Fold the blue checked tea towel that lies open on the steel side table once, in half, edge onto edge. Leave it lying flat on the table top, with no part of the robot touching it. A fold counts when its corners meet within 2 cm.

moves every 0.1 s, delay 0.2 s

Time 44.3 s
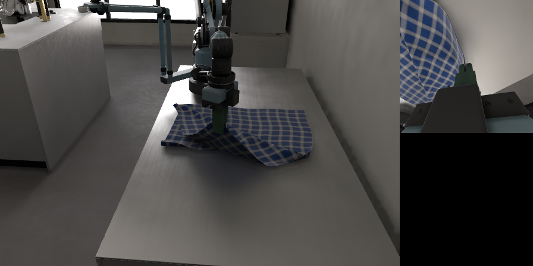C529 R511611449500600500444500417002

R520472523
R521474525501502500500
R523475527501502500500
R523476529500503500500
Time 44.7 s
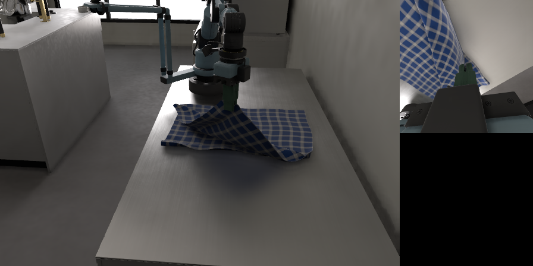C529 R518599458500600499441500419002

R524479529500503500500
R525482529500503500500
R525484529501503500500
R524486529
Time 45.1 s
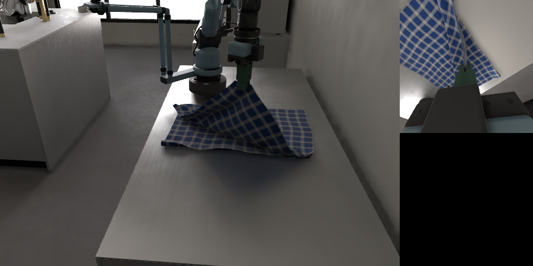C529 R528590470500600500438500421002

R522489526500502499500
R520492522500502499500
R515496517500502500500
R511498512
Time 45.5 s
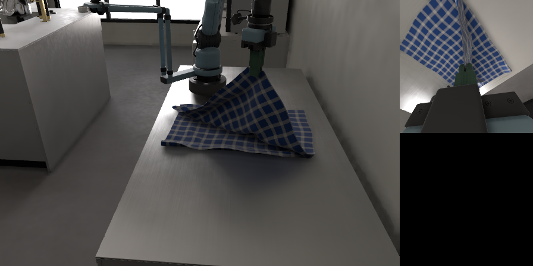C529 R537585481500600499436500423002

R506499507500501500500
hold
hold
hold
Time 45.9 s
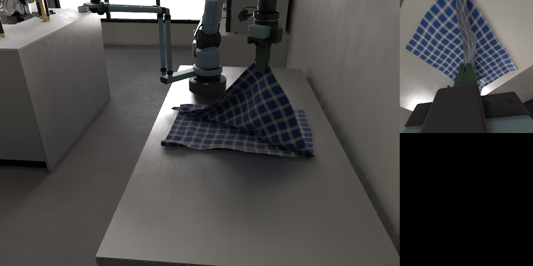C529 R541584485500600500434500425002

hold
hold
hold
hold
hold
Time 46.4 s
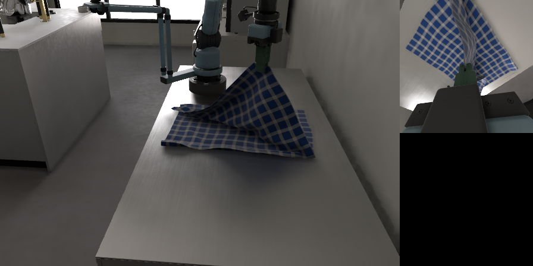C529 R541584485500600500434500425002

hold
hold
hold
hold
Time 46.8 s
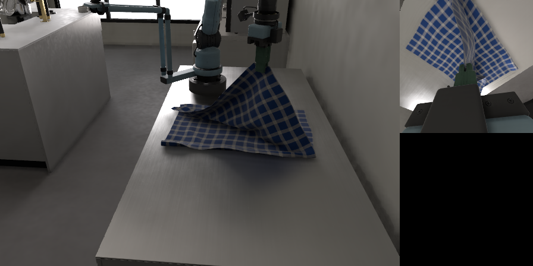C529 R541584485500600500434500424002

hold
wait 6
R504501503500501500500
R509501507
R516501511500502500500
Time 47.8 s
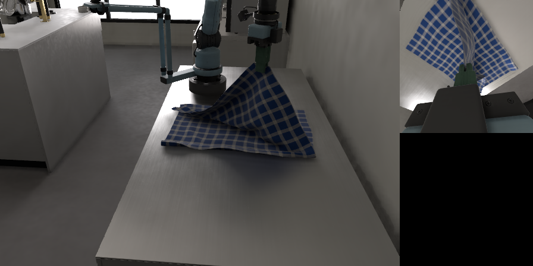C529 R541584485500600500434500424002

R520501515500502500500
R525503520500503500500
R528505523500503500500
R528506525500503500500
